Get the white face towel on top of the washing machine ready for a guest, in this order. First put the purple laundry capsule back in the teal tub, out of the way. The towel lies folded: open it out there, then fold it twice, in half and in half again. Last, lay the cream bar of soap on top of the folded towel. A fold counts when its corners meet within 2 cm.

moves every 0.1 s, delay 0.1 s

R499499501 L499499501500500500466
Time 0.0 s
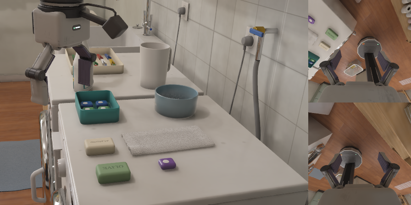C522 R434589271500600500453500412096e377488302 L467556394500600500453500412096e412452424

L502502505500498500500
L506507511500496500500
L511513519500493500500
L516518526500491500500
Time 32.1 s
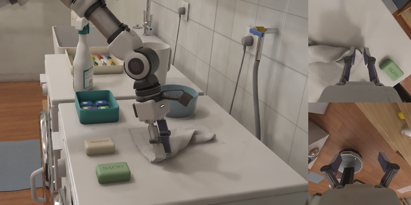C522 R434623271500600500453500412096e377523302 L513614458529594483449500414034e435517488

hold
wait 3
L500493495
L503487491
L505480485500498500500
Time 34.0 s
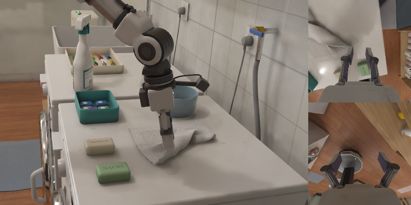C522 R434623271500600500453500412096e377523302 L514601447521598499496500400035e437508468

L500500508500498499511
L502502517500495499500
L504504527500493498500
L506506534501491498500
L507508541501489497500
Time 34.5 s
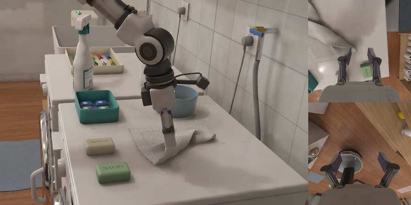C522 R434623271500600500453500412096e377523302 L516602453522597500502500400046e437510472

L508508546501487497500
L509509548501487496500
L509508549502487496500
L509509549502487496500
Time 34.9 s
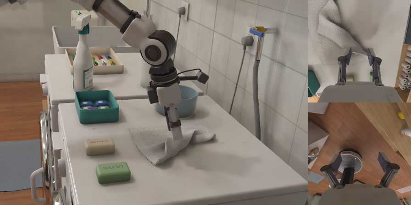C522 R434623271500600500453500412096e377523302 L520606471525597505518500402046e437516482

L509508548502487497500
L509508548501487497500
L508507545501487497500
L506507539502489497500
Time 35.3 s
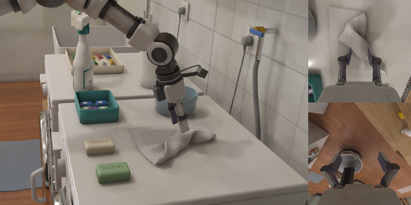C522 R434623271500600500453500412096e377523302 L525610490528595510535500406046e438524490

L505505531502491497500
L504503522501494498500
L502501515501496498500
L500499507
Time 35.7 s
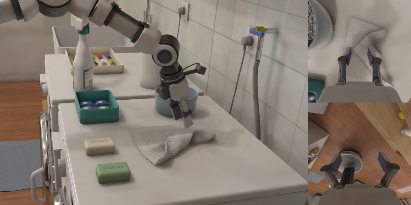C522 R434623271500600500453500412096e377523302 L528613504529594515547499412046e439530492

L498498502501499499500
L498498500
hold
hold
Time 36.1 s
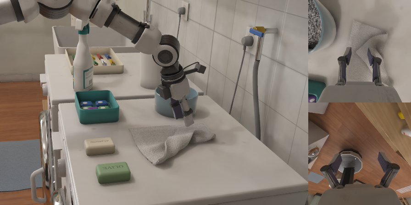C522 R434623271500600500453500412096e377523302 L528613506530594516549500413046e439530492

L497504499
L497510499
L497512499
L498510499
